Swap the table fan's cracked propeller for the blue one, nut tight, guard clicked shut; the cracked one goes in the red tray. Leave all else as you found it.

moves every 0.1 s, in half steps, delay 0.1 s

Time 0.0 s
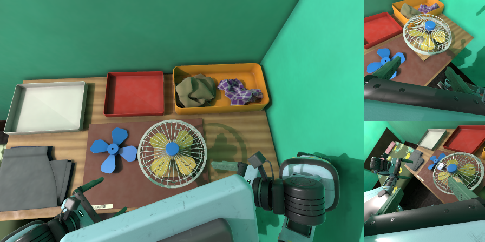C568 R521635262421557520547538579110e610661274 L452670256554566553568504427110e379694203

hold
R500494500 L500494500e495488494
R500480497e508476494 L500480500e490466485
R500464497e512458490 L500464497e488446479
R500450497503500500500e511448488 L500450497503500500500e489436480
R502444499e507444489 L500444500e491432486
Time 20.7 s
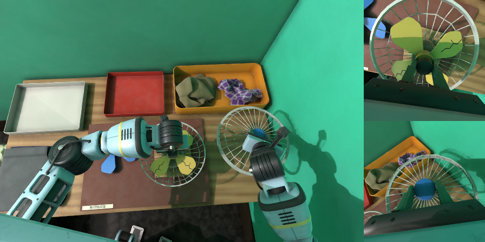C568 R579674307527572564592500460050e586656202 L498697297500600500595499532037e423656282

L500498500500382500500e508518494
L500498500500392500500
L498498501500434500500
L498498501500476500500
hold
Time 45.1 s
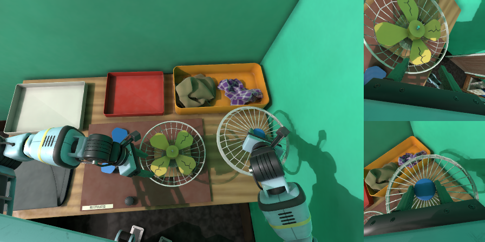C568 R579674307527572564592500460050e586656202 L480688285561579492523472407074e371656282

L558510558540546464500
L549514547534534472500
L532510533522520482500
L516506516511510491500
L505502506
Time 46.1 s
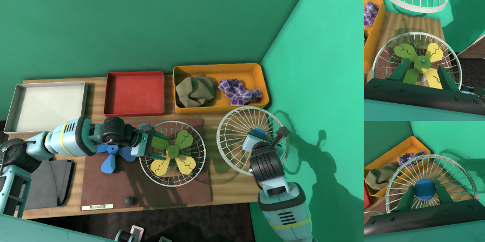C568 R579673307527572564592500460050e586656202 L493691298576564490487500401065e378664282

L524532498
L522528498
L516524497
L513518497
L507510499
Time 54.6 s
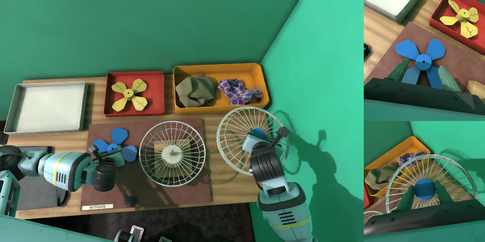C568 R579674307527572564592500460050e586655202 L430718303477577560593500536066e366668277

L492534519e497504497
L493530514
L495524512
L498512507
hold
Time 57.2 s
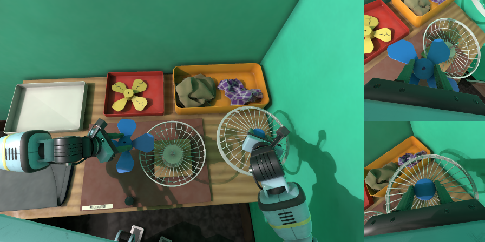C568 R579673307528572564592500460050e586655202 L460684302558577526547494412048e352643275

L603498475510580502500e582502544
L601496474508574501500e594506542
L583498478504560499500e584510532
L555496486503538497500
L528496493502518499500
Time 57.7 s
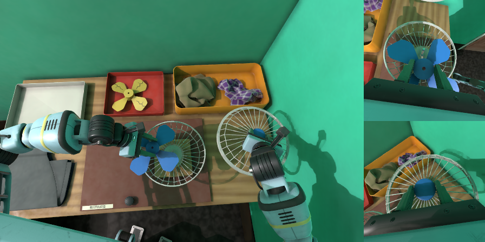C568 R579674307527572564592500460050e586656202 L483683297564577494491500400048e371644284

L509498498
hold
hold
L523500502
L547498503
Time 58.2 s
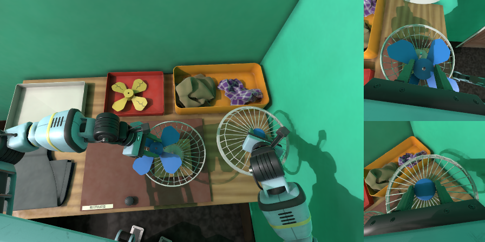C568 R579673307527572564592500460050e586656202 L487683296564577492486500401048e377645285

L558500504
L556504506
L541514503
L524522501
L510526500
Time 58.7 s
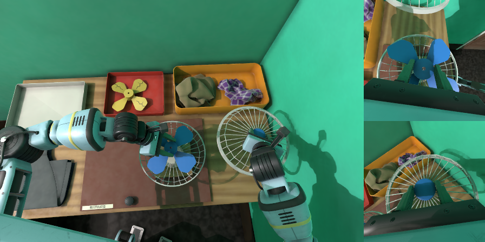C568 R579674307527572564592500460050e586656202 L499685297563577491486500401048e388646287

L502524499
L499514498
hold
L498500501
hold
L500502500
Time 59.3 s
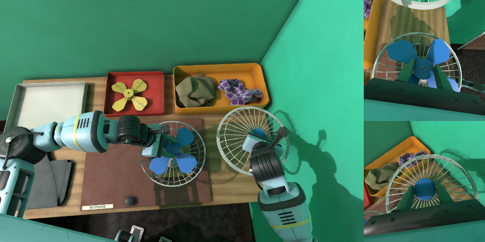C568 R579673307527572564592500460050e586656202 L500689297564577492486500401048e389648287

L500514500
L499528498
L499536498
L500536500
L500532500
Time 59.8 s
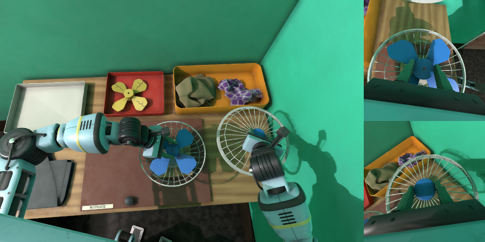C568 R579674307527572564592500460050e586656202 L500694297564577492487500401048e389651287

L499526498
L499514498
hold
hold
hold
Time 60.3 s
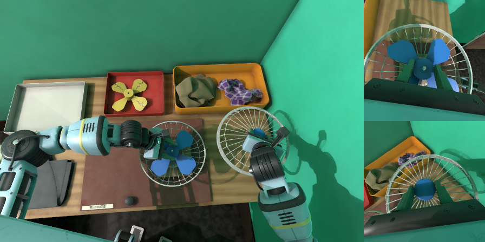C568 R579674306527572564592500460050e586656202 L500699297564576492487501401048e389654286

L500500500500500500500
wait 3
L500504500500500500522
L499508498498500501500
hold
L497498500
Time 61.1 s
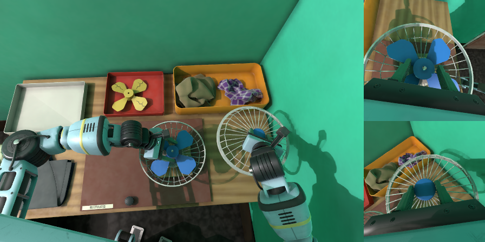C568 R579674307527572564592500460050e586656202 L500700297564577492487500401070e389654286

L488480502
L477460503
L469452500497496503500
L461454490491488508494
L447466471480468519500
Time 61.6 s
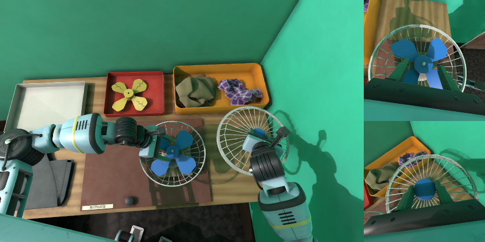C568 R579673307527572564592500460050e586656202 L494692297563577492489498401070e383649286

L434478451469450528500
L429492442464438532500
L431506438464432532500e472462494
L432516437465430534492
L438530437470426533500
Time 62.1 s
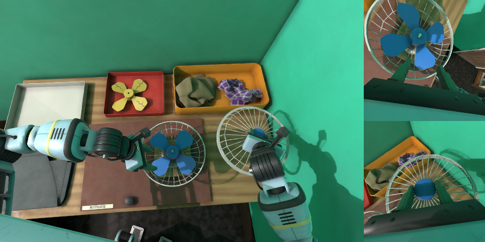C568 R579674307527572564592500460050e586656202 L478688285547588495537475410064e376640285

L442542436473422533500
L446556438476422530500
L452566441480422529500e514512504
L456576440484420528500e521532506
L459584438489416527500e527562504
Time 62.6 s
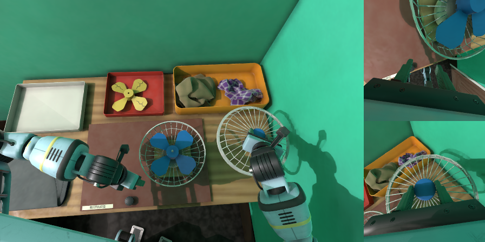C568 R579673307528572564592500460050e586655202 L462703266521598498594480474056e377642285

L460592439490418526500
L467586447495430522500
L473572455498444517500
L482548468500464510500
L490528482501482507500
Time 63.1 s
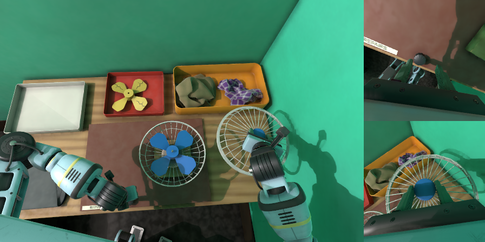C568 R579674307527572564592500460050e586655202 L453726252502600499593498537056e383658284

L496512493500492503500
L499504498500498500500
hold
hold
L500514500
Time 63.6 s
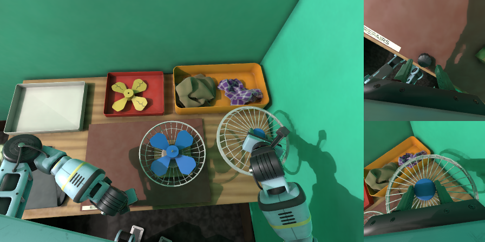C568 R579673307527572564592500460050e586655201 L452728251500600500591500542056e384660284

L500526503
L500530503e504510499
L501526502
L500522500
L500518500
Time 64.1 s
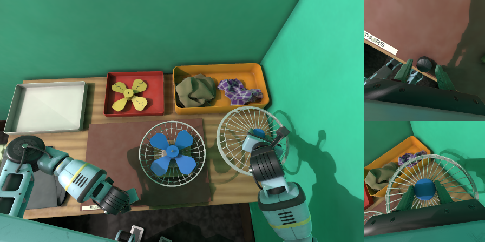C568 R579674307527572564592500460050e586656202 L452735251500600500591500542056e384663284

L499512498
hold
L500500500
L500500500500500500469
hold
hold
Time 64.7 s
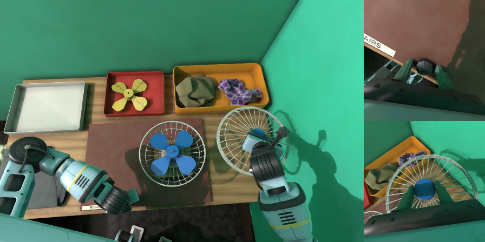C568 R579674307527572564592500460050e586656202 L452737251500600500591500542049e384664283

hold
hold
hold
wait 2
L500474500
L501446502500498500500
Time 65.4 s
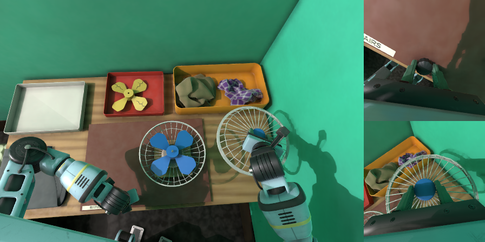C568 R579674307527572564592500460050e586656202 L452735251500600500591500542037e384663284

L508422506500494500500
L516406513500490500500e510444512
L529396523500482503500e520438515
L540398529500476503500e530440511
L550406539500472500500e535444508
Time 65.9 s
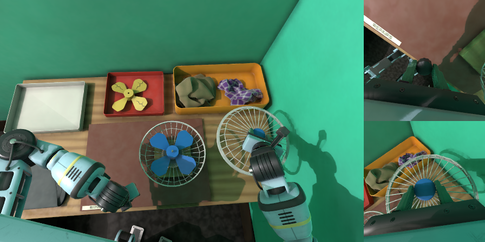C568 R579673307527572564592500460050e586655202 L458709256500600500584500554037e388649287

L561414549500470500500
L571430558500468500500
L577446566501468502500
L582462572501468502500
L586476577502468499500
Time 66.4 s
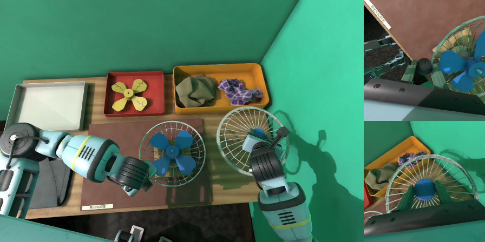C568 R579674307528572564592500460050e586655202 L478691272499600499564501576037e403639287

L586492580502468499500
L584502581502470499500
L578508573503476497500
L566510562504482499500
L547508544503488500500
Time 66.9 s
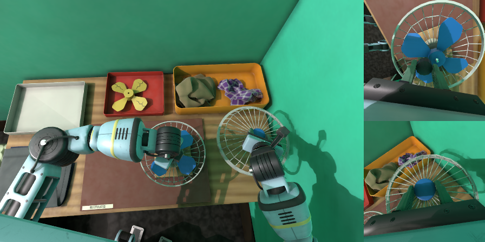C568 R579674307528572564592500460050e586655202 L498690290500600499545501589037e419639284

L527506527502492499500
L511504514
hold
hold
L500502500
L497502500
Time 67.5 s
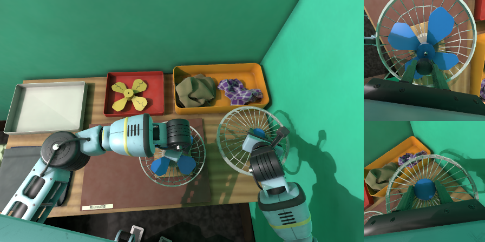C568 R579673307527572564592500460050e586655202 L503691295500600500540500592037e427639281

L484502506
L470504511
L474510509
L485518504
L496520501
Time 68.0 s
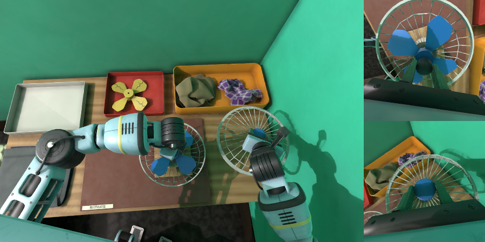C568 R579673307527572564592500460050e586655201 L498693297500600500540500592037e422640283

L500518500
L500512500
L502506499500500500500
L502502499
hold
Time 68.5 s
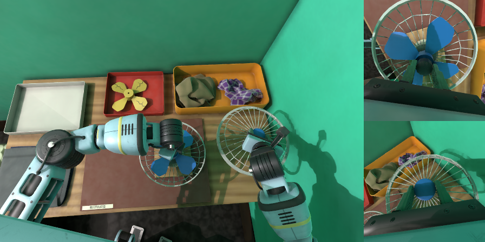C568 R579674307527572564592500460050e586655202 L498696297500600500540500592037e422642283

L500500500
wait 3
L502502499500546500504
L502502499500594500500
L502502499500612500500
L502502499499616498500
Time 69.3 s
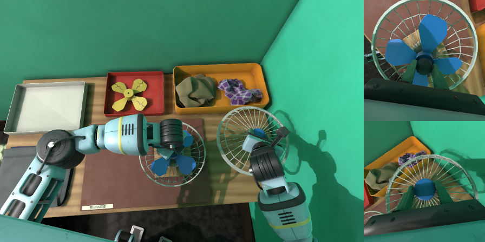C568 R579673307527572564592500460050e586655202 L498696297500600500576500565037e422642283

L502502499499618498500
L500502497499616498500
L500502497500616500500
L500502497499616498500
L500502497499618498500
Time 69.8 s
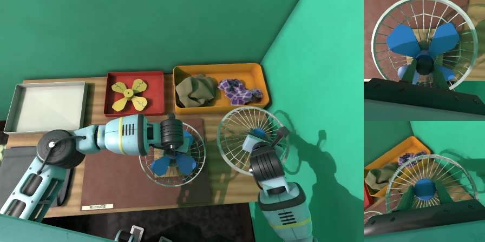C568 R579674307527572564592500460050e586655202 L498696297500600501592501462037e422642283

L499502498497618500500
L499502498497616500500
L499502498499616498500
L499502498499616498500
L499502498497616500500
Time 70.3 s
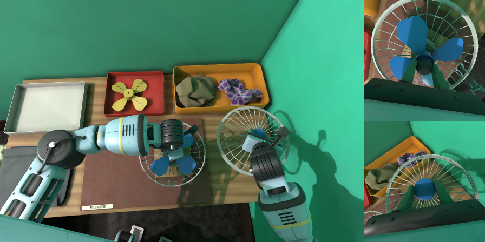C568 R579674307527572564592500460050e586655201 L498696297500600501507501400037e422642283

L497502500497616500500
L497502500497616500500
L497502500498616501500
L498502501498618501500
L498502501498618501500
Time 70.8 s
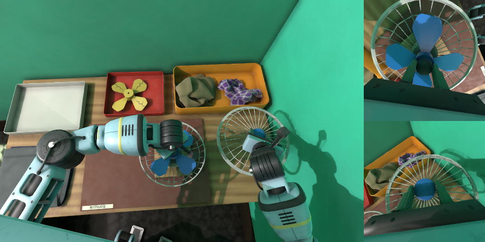C568 R579674307527572564592500460050e586655202 L498696297501600500414501449037e422642283

L498502501498616501500
L498502501498616501500
L498502501500616500500
L501502502500616500500
L501502502500612500500
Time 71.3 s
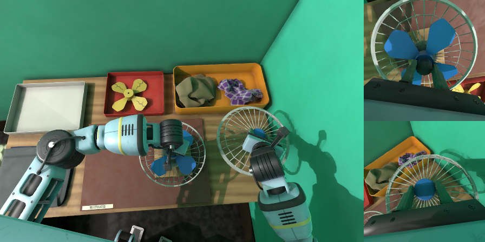C568 R579673307527572564592500460050e586655202 L498696297500600500416500554037e422642283

L501502502500572500500
L501502502500526500500
hold
hold
L500500500500500500500
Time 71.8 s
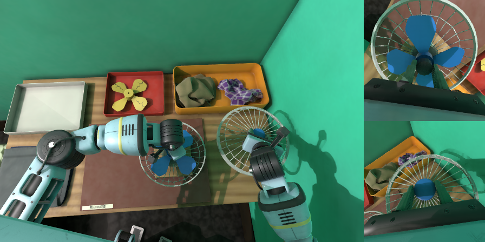C568 R579674307527572564592500460050e586655202 L498696297500600500447500585037e422642283

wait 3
L501502502500500500515
L501502502500492500509
L502502499500452500500
L502500499500408500500
L500500500500388500500
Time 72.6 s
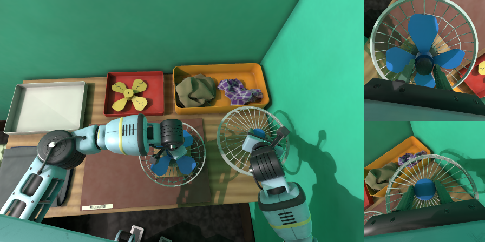C568 R579674307527572564592500460050e586655202 L498696297500600500427500569046e422642283

L500500500500384500500
L500500500501384502500
L500500500501384502500
L500498500500384500500
L500498500502384499500
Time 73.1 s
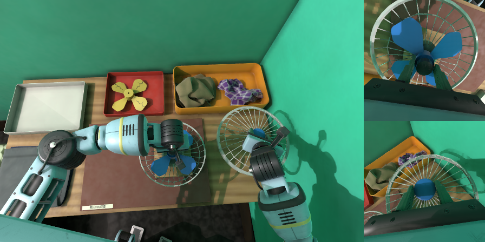C568 R579674307527572564592500460050e586655202 L498696297500600500406500467046e422643283

L499500498501384502500
L499502498500384500500
L500500500500384500500
L498500501501384502500
L500500500501384502500
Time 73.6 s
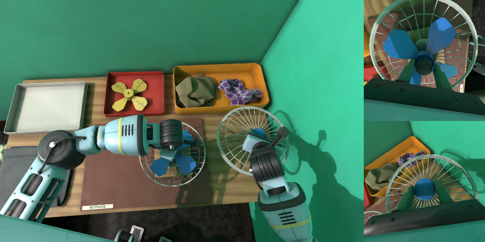C568 R579674307527572564592500460050e586655202 L498696297500600500487500401046e422643283

L500500500500384500500
L500500500500386500500
L500500500501384502500
L500500500501384502500
L500500500501384502500e500494500
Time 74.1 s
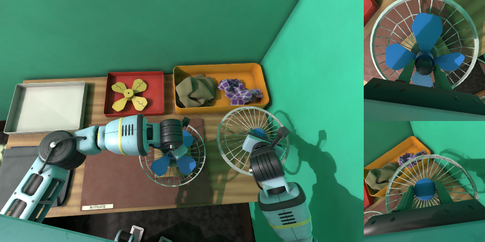C568 R579674307527572564592500460050e586655202 L498696297500600500583500444046e422644283

L499500498500384500500
L500498500500384500500
L500500500501384502500
L500500500501384502500
L500500500500384500500
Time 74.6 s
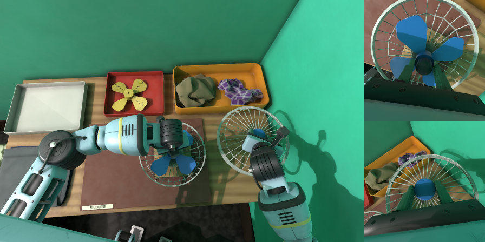C568 R579673307527572564592500460050e586656202 L498696297500600500588500548046e422644283

L500500500500392500484
L499500498500434500500
L499500498500484500500
L500500500500544500500
L500500500500594500500
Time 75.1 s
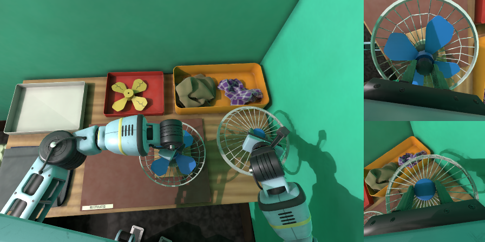C568 R579674307527572564592500460050e586656202 L498696297500600500548500587037e422644283

L500500500500614500500
L500500500500616500504
L500500500500616500500
L500500500499616498500
L500500500499616498500
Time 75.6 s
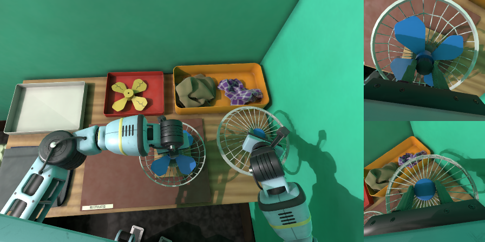C568 R579674307527572564592500460050e586656202 L498696297500600500600500500037e422644283

L500500500500618500500
L500500500499618498500
L500500500499616498500
L500500500499616498500
L500500500499616498500
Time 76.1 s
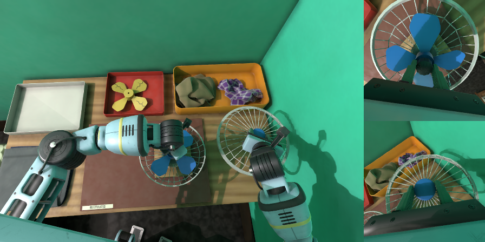C568 R579674307527572564592500460050e586656202 L498696297500600500545500411037e422643283

L500500500499616498500
L500500500497616500500
L500500500497616500500
L500500500497616500500
L500500500497618500500
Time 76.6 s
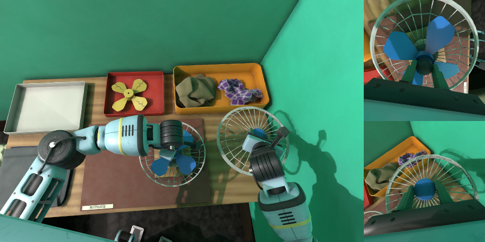C568 R579673307527572564592500460050e586656202 L498696297500600501440501420037e422643283

L500500500498618501500
L500500500500616500500
L500500500500616500500
L500500500498616501500
L500500500498616501500
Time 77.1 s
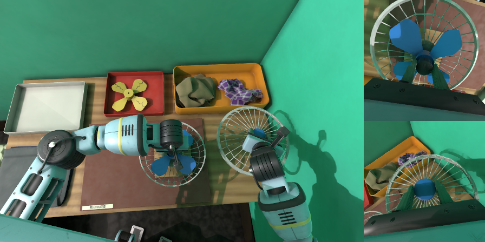C568 R579674307527572564592500460050e586656202 L498697297500600500402500517037e422643283

L500500500500616500500
L500500500500610500500
L500500500500568500500
L500500500500524500500
hold
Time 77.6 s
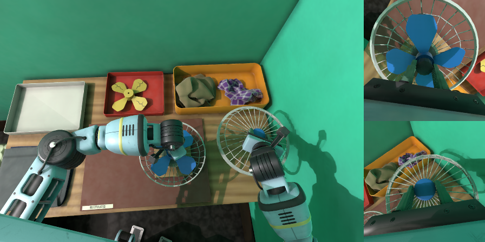C568 R579674307527572564592500460050e586656202 L498697297500600500448500585037e422643283

hold
L500500500500500500514
L500500500500492500509
L500500500500452500500
L499500498500408500500
